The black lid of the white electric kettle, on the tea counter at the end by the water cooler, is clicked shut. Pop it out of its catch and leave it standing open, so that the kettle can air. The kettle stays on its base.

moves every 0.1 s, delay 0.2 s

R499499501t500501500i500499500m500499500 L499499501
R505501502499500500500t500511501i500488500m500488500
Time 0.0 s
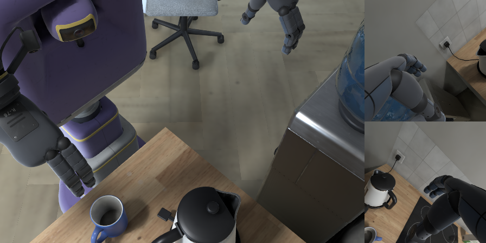C557 R452610299500600500573500431083t517489604i526592607m507592607e375609299 L534612368500600499428500569082t517511604i526408607m507408607e528610448

R514505502498500501500e508494501
R527511503495501503500t500514501i500489500m500489500e519492503
R541516504493501504500t500506500i500496500m500496500
R548521505492500505500t500505500i500495500m500495500
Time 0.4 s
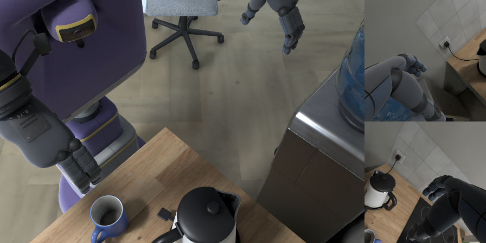C557 R457612299498600498572500431067t517499605i526581607m507581607e376608299 L533612368500600499428500569082t517511604i526408607m507408607e528610448

R549524505491501505500t500502500i500499500m500499500
R547526505491501504500t500509500i500494500m500497500
R546528505491501504500t500501500i500499500m500500499
R544531504491501504500t500508500i500494500m500497500
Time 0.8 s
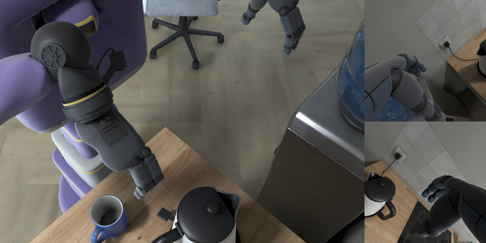C557 R477622301490598486572497430056t517505606i526577607m507577607e394607303 L534612368500600499428500569082t517511604i526408607m507408607e528610447

R543533504491500504500t500497500i500499500m500499500
R539535504492500504500e538504528
R536537503492501504500e536505531
R528531502493501503500
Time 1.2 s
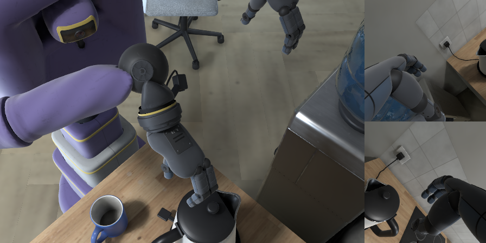C557 R497636302483595473571493430049t517509606i526574607m507574607e411609313 L534612368500600499428500569082t517511604i526408607m507408607e528610447

R517522502495500502500
R507510501
hold
hold
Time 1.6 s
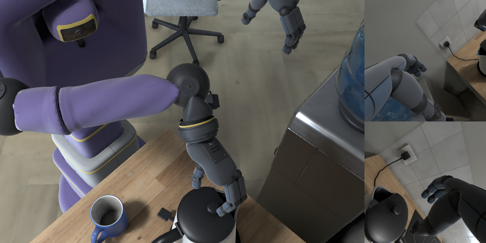C557 R508648303478591465571490430052t517506606i526574607m507574607e424611325 L534612368500600499428500569082t517511604i526408607m507408607e528610448

R498499500500500500500
hold
R499499501
R498499501499498500500
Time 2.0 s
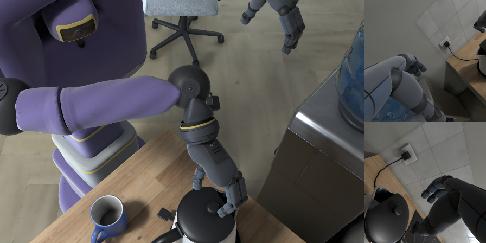C557 R508649302478591465571490430053t517506606i526574607m507574607e424612325 L534612368500600499428500569082t517511604i526408607m507408607e528610448

R496499502498494499500
R495500502497490499500
R494500502495486498500
R493501503494484498500
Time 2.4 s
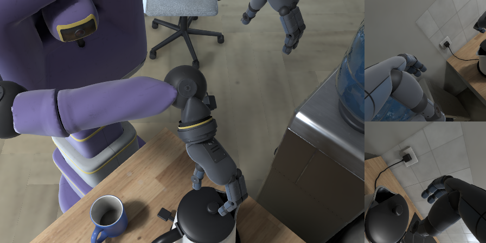C557 R508649303481591462575488435053t517506606i526574607m507574607e423612324 L534612368500600499428500569082t517511604i526408607m507408607e528610448

R492501504495484498500
R493500504495484499500
R494500503495483499500
R494500503494483498500
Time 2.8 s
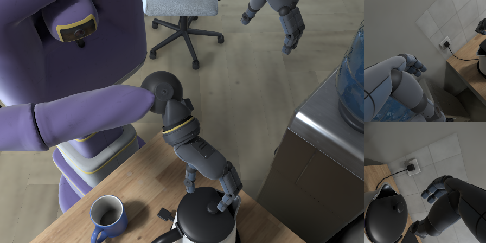C557 R506650304494587452588482456053t517506606i526574607m507574607e415613316 L534612368500600499428500569082t517511604i526408607m507408607e528610448

R493501503494484498500
R493501503495484498500
R493501503495483498500
R493501503494483498500
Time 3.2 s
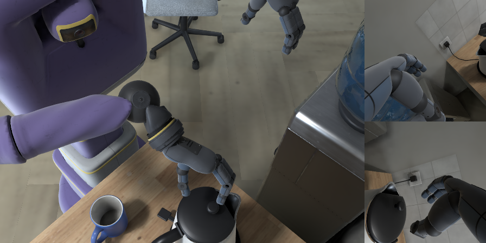C557 R504650305509583444595477481053t517506606i526574607m507574607e406614310 L534612368500600499428500569082t517511604i526408607m507408607e528610448

R493501503495484499500
R493500503495484499500
R493500502494483498500
R494501502494483498500
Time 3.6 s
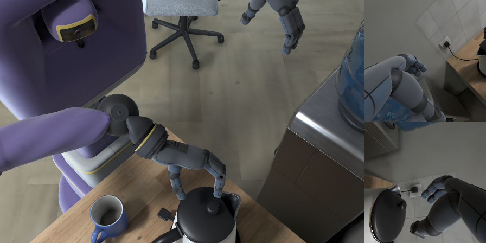C557 R502651306526578442596474508053t517506606i526574607m507574607e398615305 L534612368500600499428500569082t517511604i526408607m507408607e528610448

R494501502495484498500
R494500503495484498500
R493500503495484498500
R493501502495484498500
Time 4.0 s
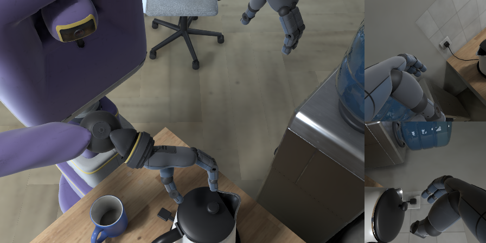C557 R500652307543571445590473535053t517506606i526574607m507574607e390615302 L534612368500600499428500569082t517511604i526408607m507408607e528610448

R494501502494483498500
R495501502494483499500
R494500502495484499500
R495500502496486499500
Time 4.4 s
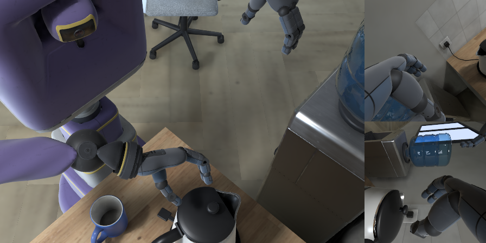C557 R498653308558565452577475559053t517506606i526574607m507574607e384612300 L534612368500600499428500569082t517511604i526408607m507408607e528610448

R496500502497489499500
R497500502498493499500
hold
hold
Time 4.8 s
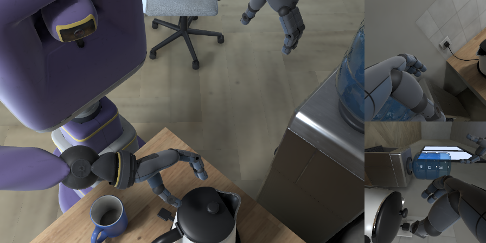C557 R497653308568562460564478574053t517506606i526574607m507574607e384605300 L534612368500600499428500569082t517511604i526408607m507408607e528610448

hold
hold
R499498501
R498497502
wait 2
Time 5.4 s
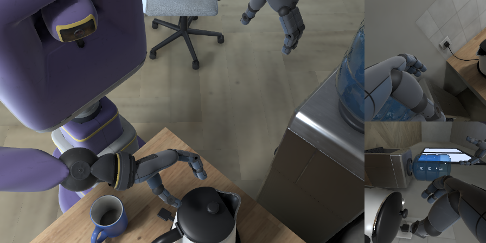C557 R497653308568562461563478574053t517506606i526574607m507574607e384604300 L534612368500600499428500569082t517511604i526408607m507408607e528610448

R500500501t500501500i500499500m500499500
R503507499499498500500t500505500i500495500m500495500
R507514497499495500500
R509518495500494500500t500505500i500495500m500495500
R509518495500495500500t500504500i500495500m500495500
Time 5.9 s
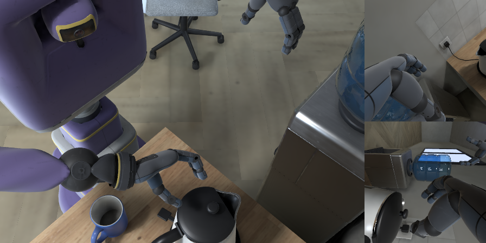C557 R497654308569562461562478575050t517507606i526573607m507573607e384604301 L534612368500600499428500569082t517511604i526408607m507408607e528610448

R507516497500497500500t500504500i500495500m500495500
R506511498t500504500i500495500m500495500
R503507499t500504500i500495500m500495500
R501503500t500504500i500495500m500495500
